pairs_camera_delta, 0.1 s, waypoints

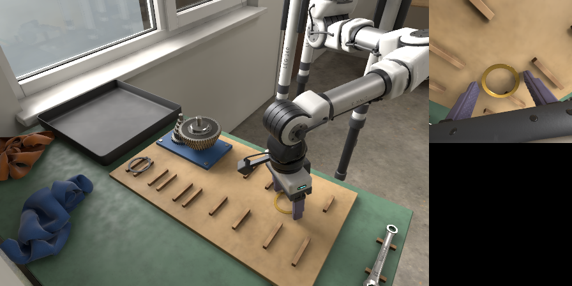R 164 127 664, 17 73 66, -31 -59 74, 75. Camera 545, -3 -78 -62

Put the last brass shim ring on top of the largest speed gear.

position x=+0 y=+0 z=+0 rotation rx=+0.4 ry=+0.2 rz=+0.2 grip=-28
